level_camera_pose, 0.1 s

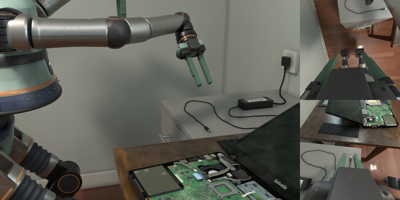R 162 267 988, 27 74 -62, -95 11 -29, 24. L -101 94 1186, 0 100 0, 22 0 -97, 80. Camera 394, -1 31 95, 100 2 0
R540567497527574438405511471024 L475523547500600500522500403080

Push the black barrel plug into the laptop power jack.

R540572497527574438405511471024 L475529547
